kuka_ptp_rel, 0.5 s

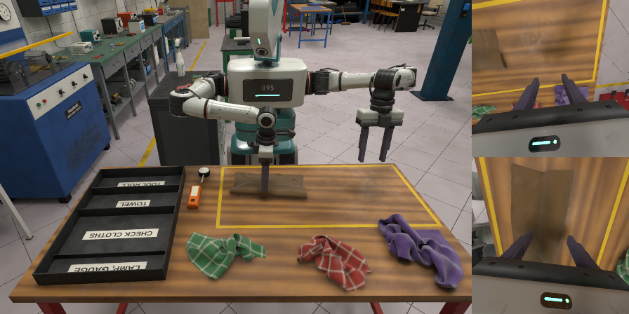R joints 97 17 -97 99 -84 84 -3, 418 -23 877, 0 0 -100, 99 -10 0, 90. L joints 112 62 -94 103 -82 97 -139, 467 329 1002, 14 0 -99, -1 100 0, 60. Torso joints 304. Base. Camera 1299 -106 1535, -85 -2 -53, -1 100 -2

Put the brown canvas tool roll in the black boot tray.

R: PTP_REL {A1 -2.02, A2 -0.24, A3 -1.50, A4 -1.26, A5 -1.38, A6 -1.93, A7 -1.02}
R: GRIP(81.9)
L: PTP_REL {A1 -0.20, A2 0.13, A3 -0.10, A4 0.20, A5 -0.16, A6 -0.27, A7 0.04}
SET_torso({t1 2.2})
